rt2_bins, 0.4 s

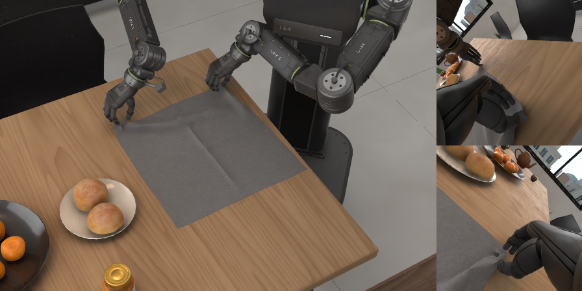R 453 -442 33, 0 1 -100, 72 -69 -1, 21, tips 13 23 105, 18 56 106, 3 56 105, -10 56 102, -23 58 92. L 230 -223 28, 0 0 -100, -53 85 0, 18, tips 13 -25 104, 18 -55 105, 3 -56 105, -10 -55 102, -23 -56 92. Camera 1754 118 1490, -65 -14 -74, -26 97 4

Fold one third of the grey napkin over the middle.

0 130 128 118 128 128 128 187 128 128 128 128 128 128 128 128 128 128 128 128 128 128 128 128 127 120 128 128 128 225 128 125 127 128 130 128 128 130 127 128 128 128 128 128 128
